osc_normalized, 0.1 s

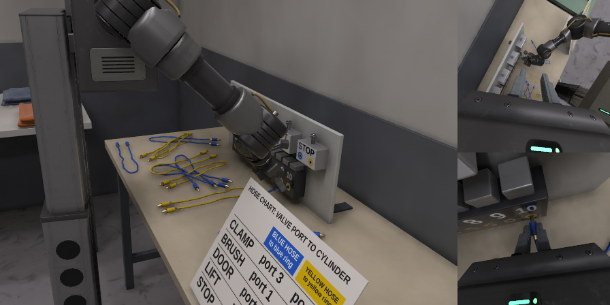R 533 15 68, 56 10 -82, 18 -98 0, 13. L 410 134 652, 21 -46 -86, -91 -42 0, 30. Base. Camera 34 -1163 687, 24 90 -37, 97 -25 3

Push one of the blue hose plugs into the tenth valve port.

[0.017, 0.003, -0.004, 0.000, 0.000, 0.000, 1.00, 0.000, 0.000, 0.000, 0.000, 0.000, 0.000, 0.46, 0.000, 0.000, 0.000]
